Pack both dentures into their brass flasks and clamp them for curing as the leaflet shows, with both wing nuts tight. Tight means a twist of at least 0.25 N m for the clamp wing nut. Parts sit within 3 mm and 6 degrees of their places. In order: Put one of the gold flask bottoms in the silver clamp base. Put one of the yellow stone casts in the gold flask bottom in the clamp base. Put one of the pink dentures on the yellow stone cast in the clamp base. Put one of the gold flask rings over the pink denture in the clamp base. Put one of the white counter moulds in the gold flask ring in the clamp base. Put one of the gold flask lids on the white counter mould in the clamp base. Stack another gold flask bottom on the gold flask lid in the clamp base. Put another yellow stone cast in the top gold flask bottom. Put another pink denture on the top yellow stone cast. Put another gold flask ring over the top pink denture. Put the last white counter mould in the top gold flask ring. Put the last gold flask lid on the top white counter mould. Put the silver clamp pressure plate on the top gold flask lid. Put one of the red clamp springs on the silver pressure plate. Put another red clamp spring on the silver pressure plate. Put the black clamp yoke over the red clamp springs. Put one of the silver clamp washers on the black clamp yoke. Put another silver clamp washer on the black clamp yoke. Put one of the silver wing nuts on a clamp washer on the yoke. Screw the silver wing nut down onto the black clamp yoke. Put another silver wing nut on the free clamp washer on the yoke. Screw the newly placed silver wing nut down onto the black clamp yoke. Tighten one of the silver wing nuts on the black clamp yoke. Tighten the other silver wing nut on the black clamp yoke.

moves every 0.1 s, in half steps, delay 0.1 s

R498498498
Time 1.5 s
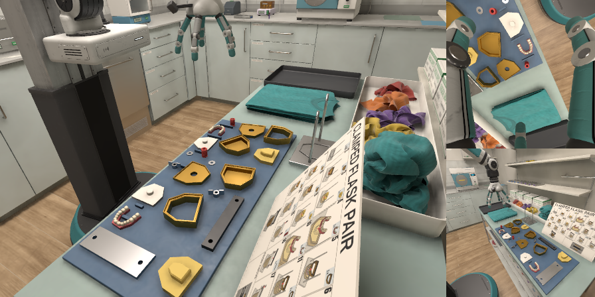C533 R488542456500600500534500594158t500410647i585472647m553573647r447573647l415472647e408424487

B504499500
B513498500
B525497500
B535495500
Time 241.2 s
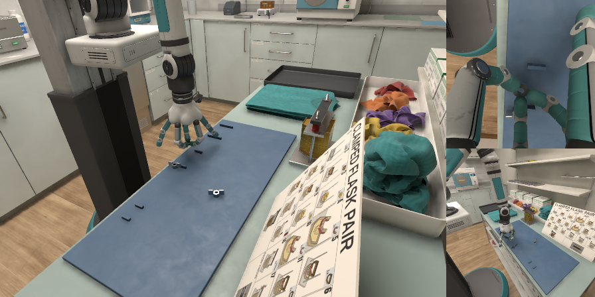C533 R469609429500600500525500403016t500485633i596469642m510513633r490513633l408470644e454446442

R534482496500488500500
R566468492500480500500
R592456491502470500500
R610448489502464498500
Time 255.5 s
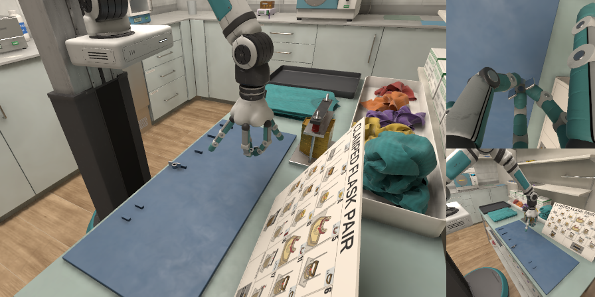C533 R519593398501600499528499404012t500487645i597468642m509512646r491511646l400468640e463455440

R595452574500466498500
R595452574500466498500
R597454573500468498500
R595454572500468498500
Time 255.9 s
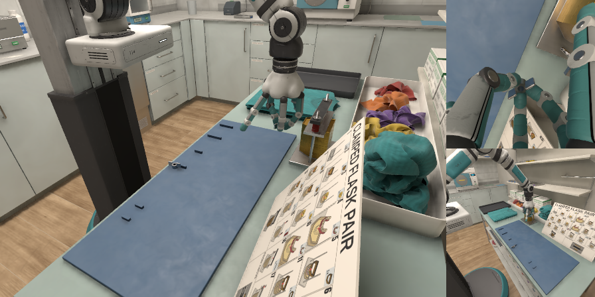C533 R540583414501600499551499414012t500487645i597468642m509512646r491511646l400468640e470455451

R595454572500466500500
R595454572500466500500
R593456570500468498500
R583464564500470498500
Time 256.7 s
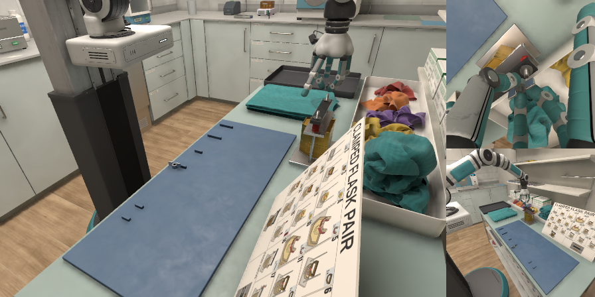C533 R577569441501600498583498444012t500487645i597468642m509512646r491511646l400468640e484468465

Rm494492495r506494496
hold
hold
hold
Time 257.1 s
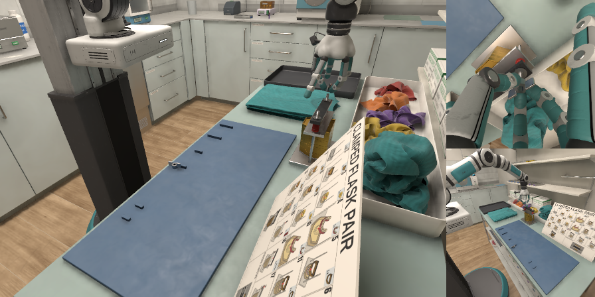C533 R578570442502600499584498445012t500487645i597468642m509511646r491512646l400468640e484469465

hold
R497496496
hold
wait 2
R496500499497500496500
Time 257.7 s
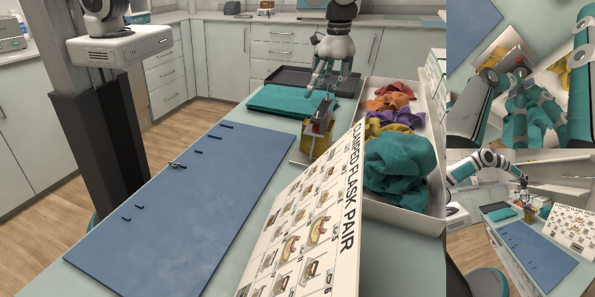C533 R578570442502600499584498445012t500487645i597468642m509511646r491512646l400468640e484469465

R496504499497500494500
R496504501
R498506498
R498508498
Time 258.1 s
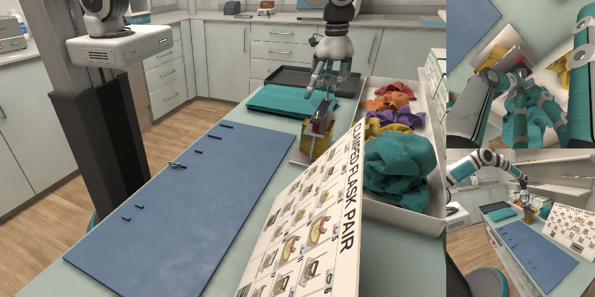C533 R578571442504600497584495445012t500487645i597468642m509511646r491512646l400468640e484468465

R498508498
R498506498
R498504498
hold
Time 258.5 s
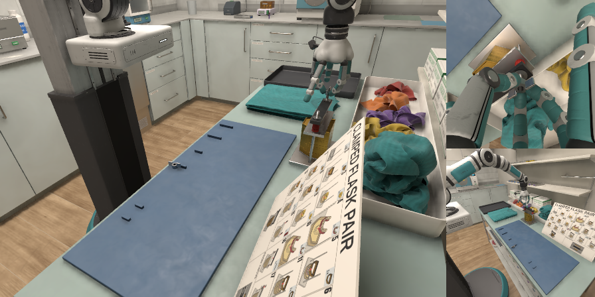C533 R578573442504600497584495445012t500487645i597468642m509511646r491512646l400468640e484469465

hold
hold
R498504498
R498510498
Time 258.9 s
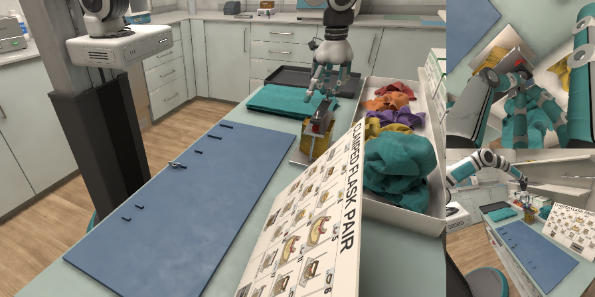C533 R578573442504600497584495445012t500487645i597468642m509511646r491512646l400468640e484469465

R498512498
R498508500500508500500
R498504500502544502500
R498500498505584503500
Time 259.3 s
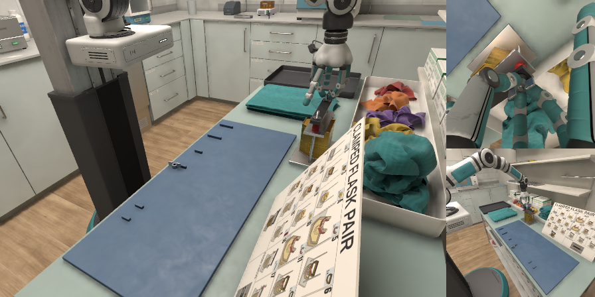C533 R578576442504600497582495443012t500487646i597468642m509511646r491511646l400468640e485470465

R498500498506604501500
R498500498504608501500m492493495r503494497
R500498498502608502500
R500500498502606502500
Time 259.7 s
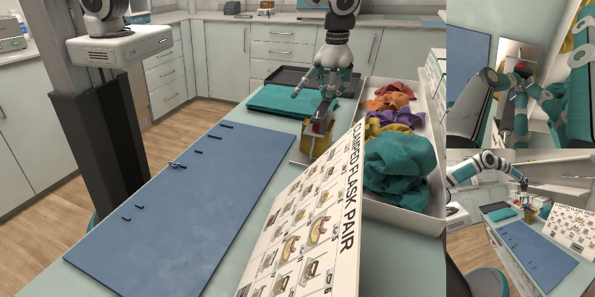C533 R578576442501600499527499404012t500487646i597468642m510510646r492512646l400467640e486473464

R498500498502606500500
R498498498500608500500t501508496m493494495
R498498498500608500500t500504498i501500499m496497498r502497498
R498498498500608500500t500500499i501500500m499500500r500501500
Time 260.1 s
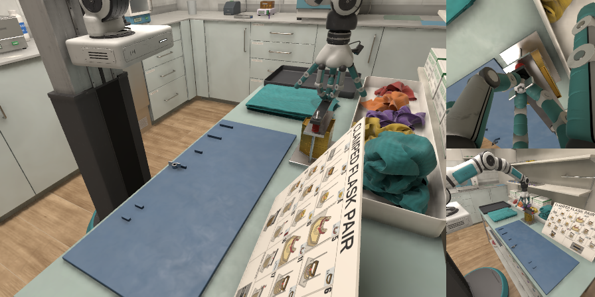C533 R578576442500600500450500413012t500487646i597468642m509511646r491512646l400467640e486474464

R498498498500584498500t500499500m500501500
R498498498500540498500i501499499m500501500r499501500
R498496500500510500500t500499500m500501500
R498494500i501500500m501502500r498501500l499500499
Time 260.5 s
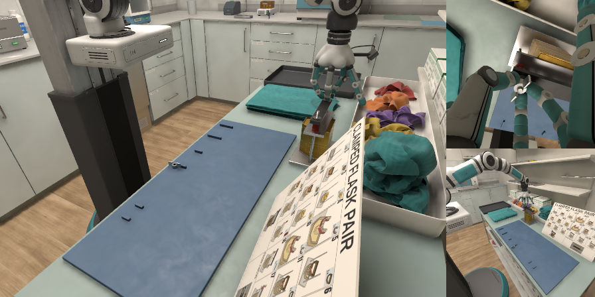C533 R578576441500600500411500455015t500485646i597469642m510512646r491513647l400467640e486474464

R498492500t500495499i503499499m503505499r496504499l498499498
R496488499t500491500i509497494m505509499r493508499l492498494
R496490499t500488501i510497492m506510500r493509500l490497492
R498494498t500487501i512496491m507511501r493510501l490497492
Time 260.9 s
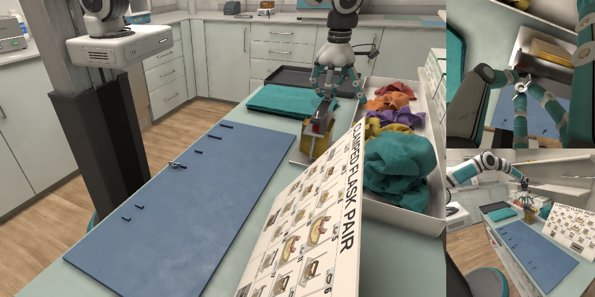C533 R578574442500600500411499455024t500480646i599468640m513516645r488517646l398467638e486473464

Ri508497493
Ri505498495l496499496
Rl498499498
R495498495i504499496
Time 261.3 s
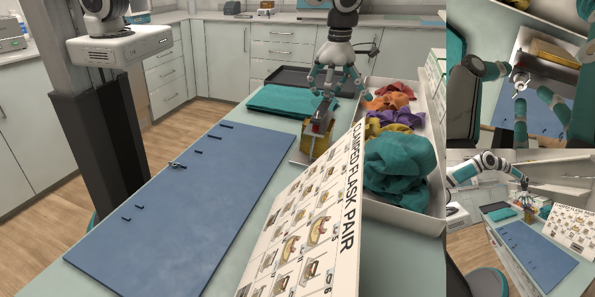C533 R578574442500600500411499455048t500468647i610464632m519526646r481526647l389464631e486473464

R492498487i504499496
R488496482i504499496
R490496481i504499496
R487498476
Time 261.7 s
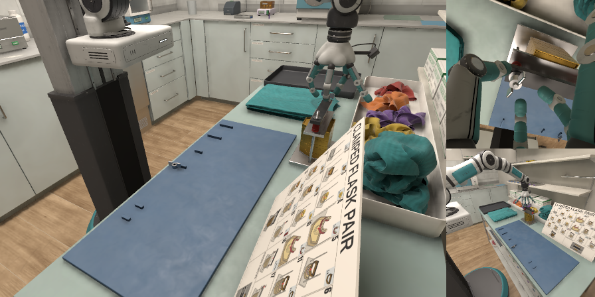C533 R577574439500600500411499455049t500467647i609464633m520526647r481526647l387463629e486472463

R479500463i504499496
R465498464
R449496479
R446498506
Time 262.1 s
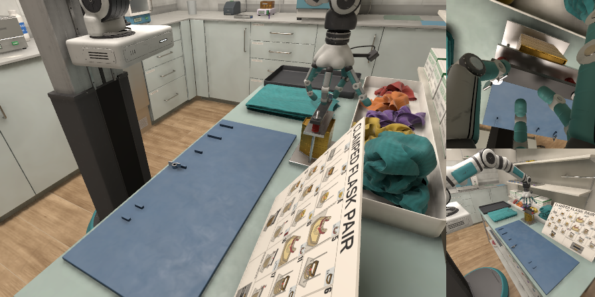C533 R573574433500600500411500455051t500465647i609465633m520526647r481526647l387463629e484470461

R457498531t500504499
R480498546
R508500551t500503499
R530500541
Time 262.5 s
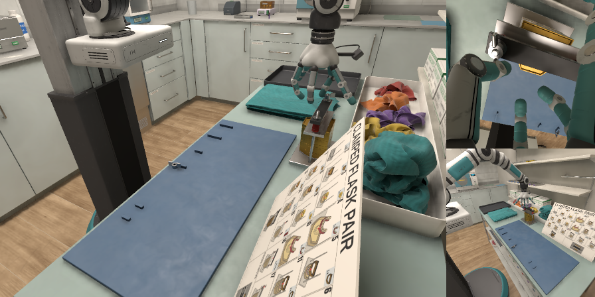C533 R565574438500600500410500455049t500468646i609465633m520526647r481526647l387463629e479461463

R546500518
R549500491t500496501
R538500464t500495502
R513500451t500494502
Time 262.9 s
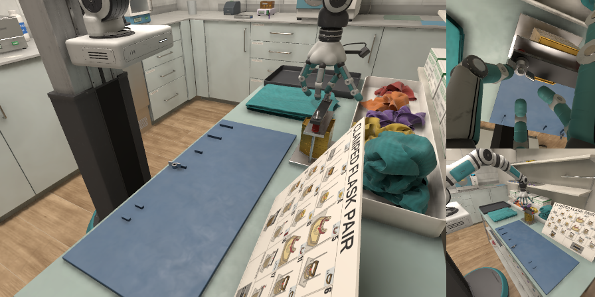C533 R574574442499600500411499455046t500472645i609465633m520526647r481526647l387463629e484468465

R484498448t500496502
R462496462t500498501
R448496485t500501500
R450498514t500503499
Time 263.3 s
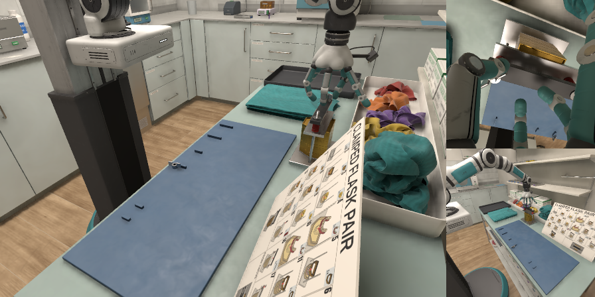C533 R573574433500600500411500455052t500463648i609465633m520526647r481526647l387463629e483469460

R462498538t500505498
R485500550t500506498
R514500550
R537500536
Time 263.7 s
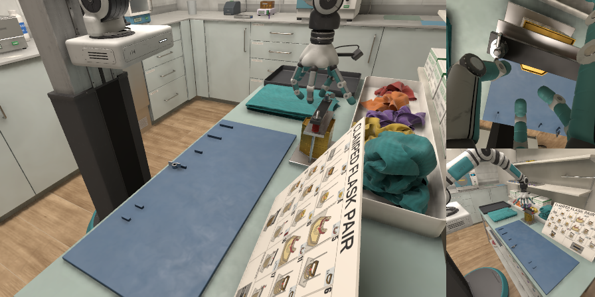C533 R565574438500600499410500455049t500468646i609465633m520526647r481526647l387463629e479461463

R549500511
R546500485t500496501
R531500460t500494502
R504500448t500494502
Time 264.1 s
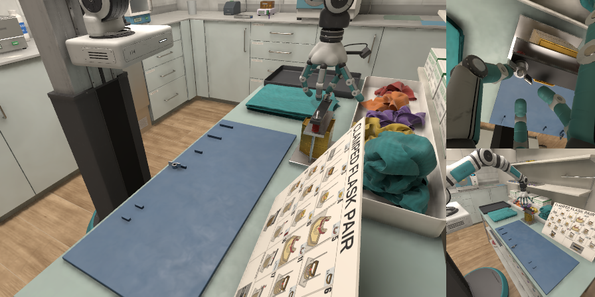C533 R574574442499600500411499455047t500471645i609465633m520526647r481526647l387463629e484469464

R477498452
R458496469
R448496494
R453498521t500504499
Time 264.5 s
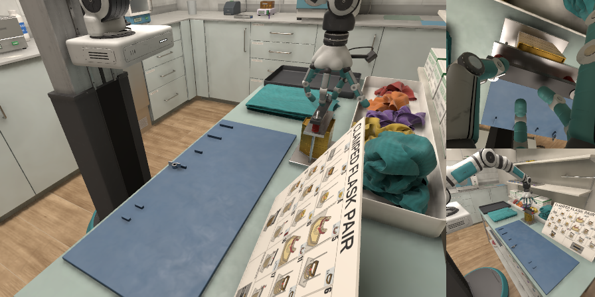C533 R572575433500600500411500455053t500462648i609465633m520526647r481526647l387463629e483469460

R469500542t500506499
R494500552t500506499
R521500549t500503499
R542500529
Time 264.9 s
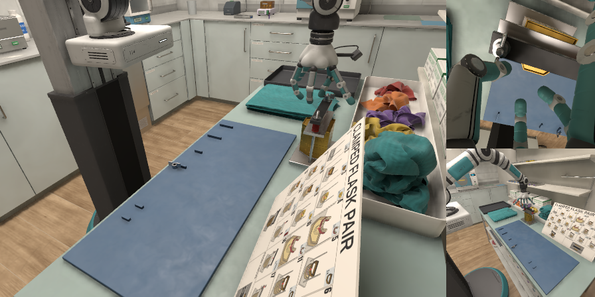C533 R566574439500600500410500455048t500469646i609465633m520526647r481526647l387463629e480462463

R551500502t500497500
R542500476t500495502
R524500455t500494502
R498498447t500494502
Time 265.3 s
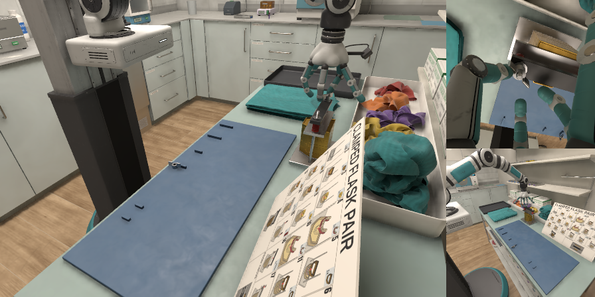C533 R575575441499600500411499455047t500471645i609465633m520526647r481526647l387463629e485470464

R471498455
R453498476
R446498504t500502499
R457498529t500504499
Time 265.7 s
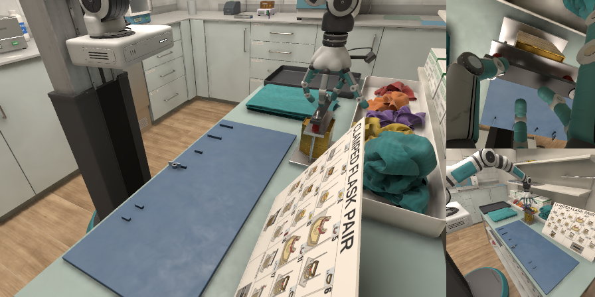C533 R571575433500600500411500455053t500462648i609465633m520526647r481526647l387463629e482468460

R476498547t500506499
R504498552t500505499
R529500545t500502499
R534500528
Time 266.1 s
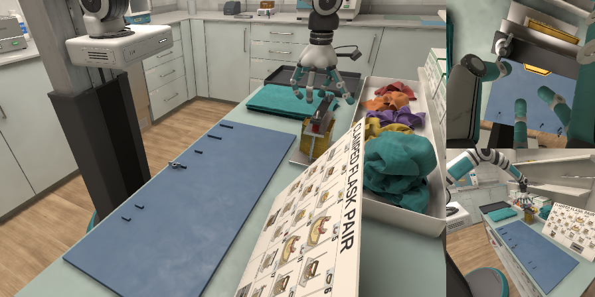C533 R566575440500600499411500455048t500469646i609465633m520526647r481526647l387463629e480462464

R521500514t500497501
Rt500494502
Rt500493503
Rt500492503
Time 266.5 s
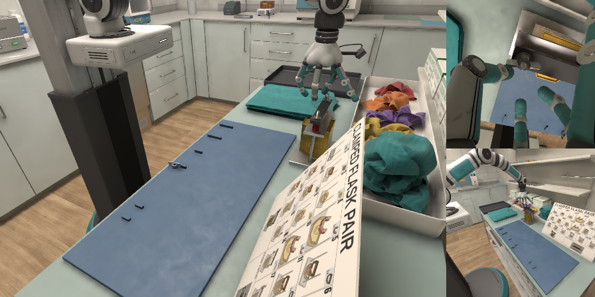C533 R570575444500600500411499455046t500472644i609465633m520526647r481526647l387463629e482465465

R498492498t500492503
R493480497500498500500
R472476491500494500500t500494502
R437484479500488500500t500498501
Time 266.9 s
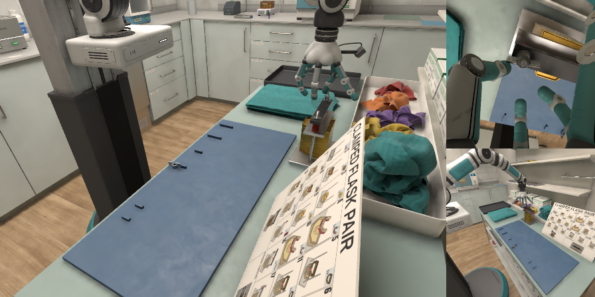C533 R570573444500600500411499454050t500465647i609465633m520526647r481526647l387463629e482464466

R407502471502482500500t500506499m498497500r502497500
R390520466502480500500t500509499m497496500r503496500
R383534465500478500500t500509499r503496500
R382536465500478500500t500507499m497496500r503495500
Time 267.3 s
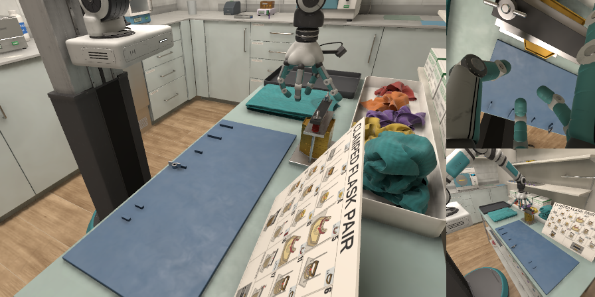C533 R553574438500600500417500444046t500468647i609465633m518525647r482525647l387463629e473452463

R381536463500478500500t500505500m497496500r503496500
R381534463500476500500t500504499i503499497m498498499r502497499
R383536463498476502500t500501500i504499496m499499500r501499500
R383536463498478502500i502499498m499499500
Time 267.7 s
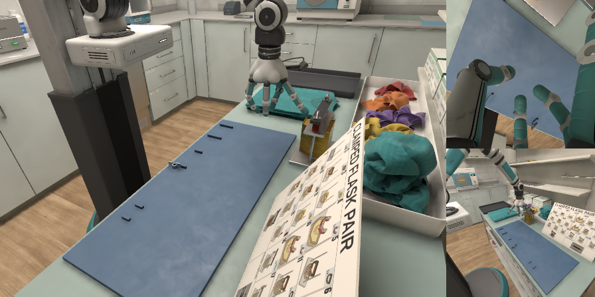C533 R527582431501600500428501431034t500476647i609465633m515520647r485520647l387463629e463444459

R381536463500478500500
R382534465500478500500
R382536465500478502500i504499496
R382536465500476502500
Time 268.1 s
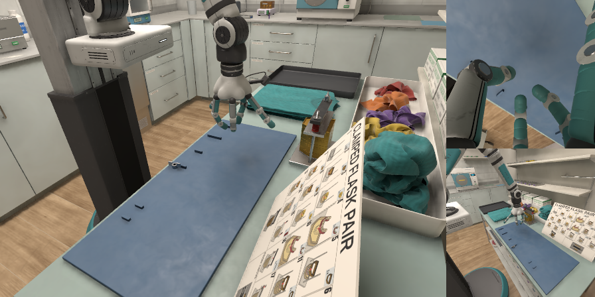C533 R502590423501600500441500420033t500476647i609465633m514520647r485520647l387463629e456441452

R381536463498476500500
R383536463498478500500
R392534468500480502500
R405528473500482502500
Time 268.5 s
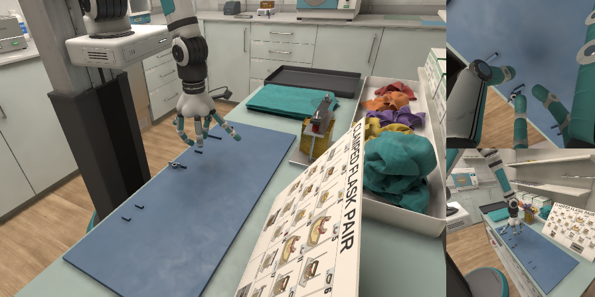C533 R477598415501600500455500411033t500476647i609465633m514519647r485520647l387463629e448441443

R427520479498486500500
R453514487498490500500
R474506493
R489502498
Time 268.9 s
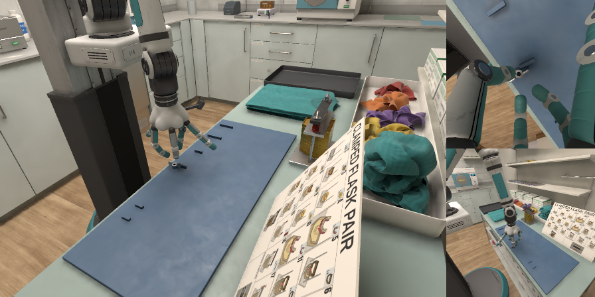C533 R461603411501600500465500406033t500476647i609465633m514519647r485520647l387463629e443443435

hold
hold
hold
hold
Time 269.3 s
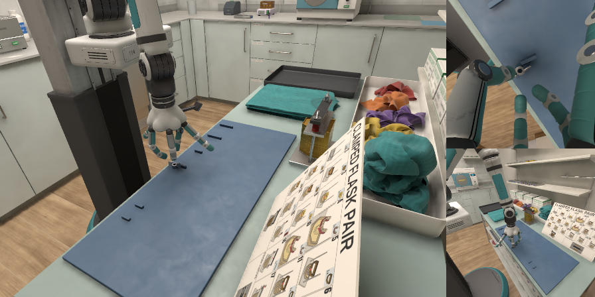C533 R460604410500600500466500406033t500476647i609465633m514519647r485520647l387463629e442444434

hold
R498498502
hold
R498500502
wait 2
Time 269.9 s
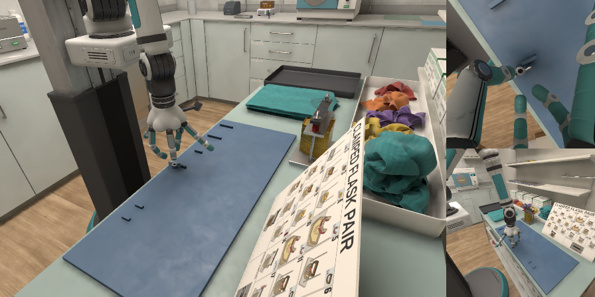C533 R460604410500600500466500406033t500476647i609465633m514519647r485520647l387463629e442443435

R500512502
R498528502
R498540500
R498544498
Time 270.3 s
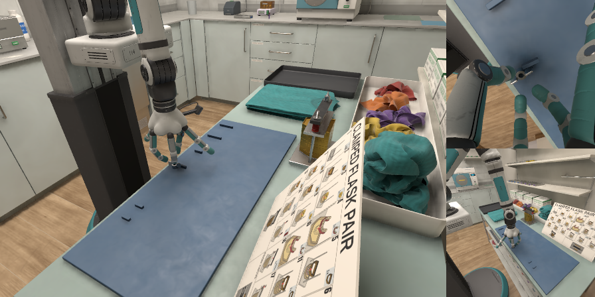C533 R460608411500600500466500406033t500476647i609465633m514519647r485520647l387463629e444446433

R498534500
R498520502t500502500m499499500r502498500
R500508500t500505500m497496500r504495500
R498504500t500509500m495493500r505493500
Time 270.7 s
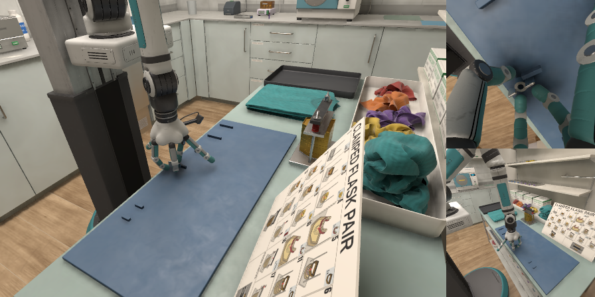C533 R460615411500600500466500406031t500476647i609465633m514519647r486519647l387463629e447452428

Rt500505500r504495500
Rt500505500r504495500
Rt500501499m499499499r502497498
Rt500505498i503499497m498497498r504494497l501501501
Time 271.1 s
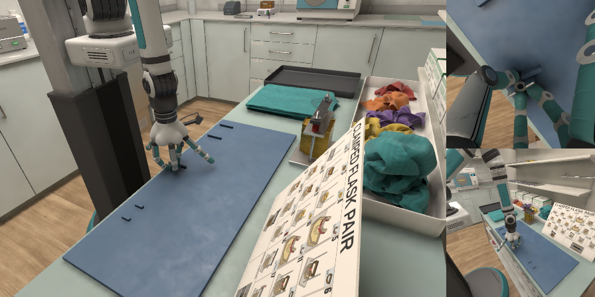C533 R460615410500600500466500406018t500484647i609465633m510513647r489516648l387463629e447452428

Rt500509496i500500499m496494497r506491495l504501503
Rt500510495i497501503m495493496l506502505
Rt500506497i495501504m496495497r504495497l506502505
Rt500506497i495501504l506502505
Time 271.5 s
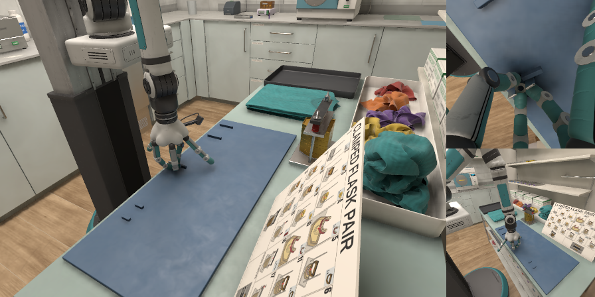C533 R460615411500600500466500406012t500487646i606466636m509512646r491512646l392465633e447453428

Rl506502505
Ri496501503m496495497l506502504
R500494500l506502504
R500488500t500507496l506502504
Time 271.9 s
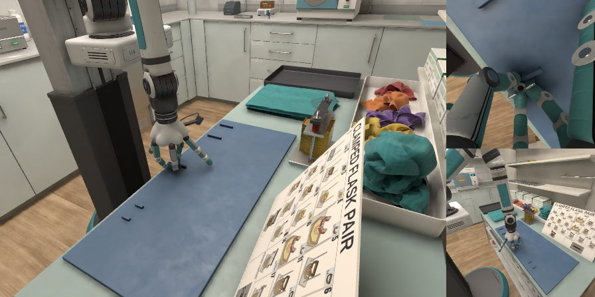C533 R460615410500600500466500406012t500486646i601467639m509512646r491512646l399467638e447453428

R498480502i499501501l507502504
R496472503r505494496l507502504
R498468500t500507496m495494496
R498466500t500508496l505502502
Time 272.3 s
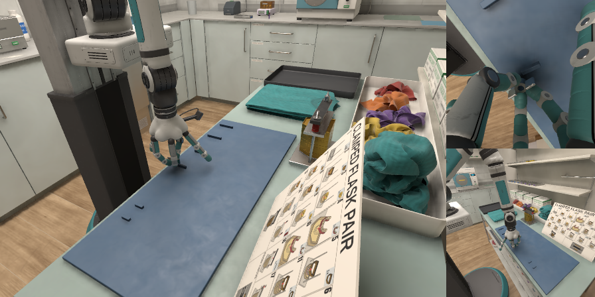C533 R460610410500600500466500406012t500486646i600468640m509512646r492512646l406469643e446449430

R498470502
R498478502l503501501
R500488500
Rt500508495
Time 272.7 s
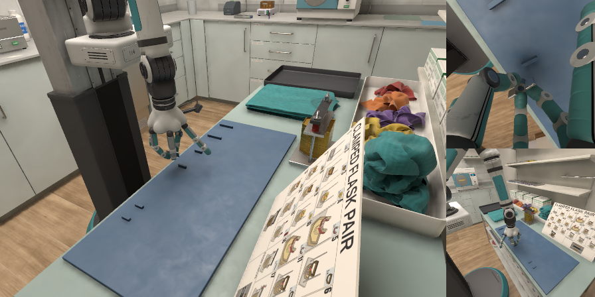C533 R460605411500600500466500406012t500487646i600468640m509512646r492512646l411471645e443445434

Rm495493495
Rt500509495r506493495
R500498500500498500500
R513492502500492500500
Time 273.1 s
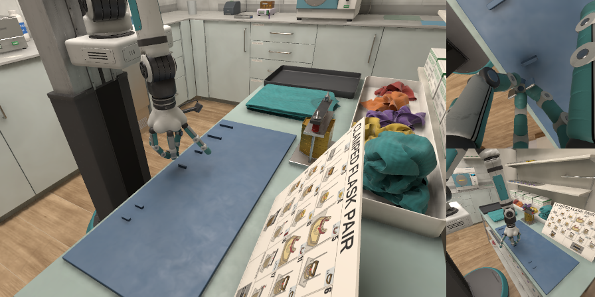C533 R460605411500600500466500406012t500487645i600468640m509512646r492512646l411471645e443444434

R531486502500484500500
R561474501500472500500
R588464502500460500500
R606458502500452498500
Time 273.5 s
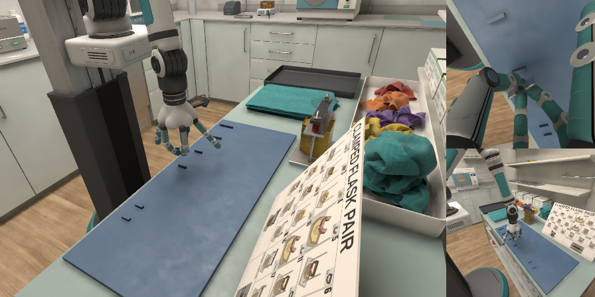C533 R470601411500600500481500402012t500487646i600468640m509511645r492512646l411471645e445443437

R613456503500448498500
R616454502500446498500
R616454502500446500500
R614454501498448500500
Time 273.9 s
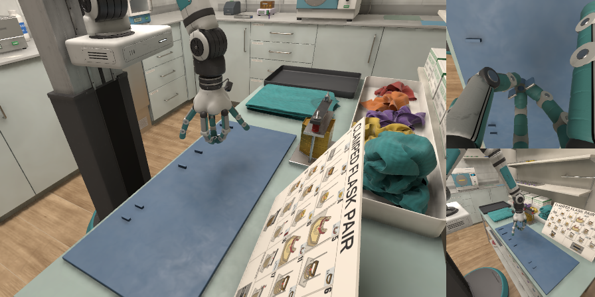C533 R495592411500600499520499402012t500487646i600468640m509511645r492512646l411471645e452442445

R614454501498448498500
R615454503500446498500
R615454503500446500500
R616452500500448500500m494494496
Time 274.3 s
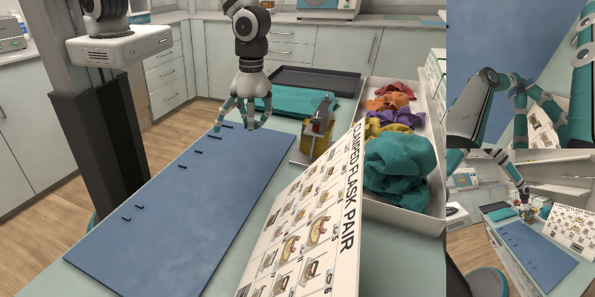C533 R520582411500600498557498418012t500487646i600468640m509511645r492512646l411471645e459445450

R616454500500448500500
R615454503500448498500
R610456502498448498500
R598464502498454498500
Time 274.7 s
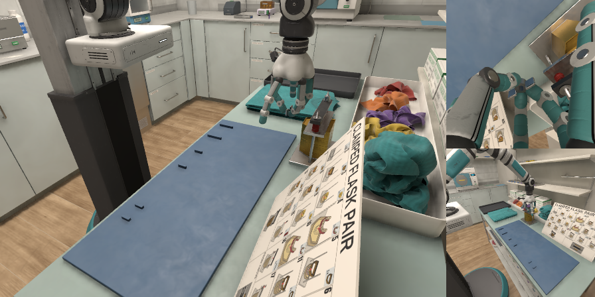C533 R545572412501600498584498446012t500487646i600468640m509512646r492512646l411471645e468452452

R584476500500462500500
R555492500500474500500
R529506501500486498500
R510506500500494498500
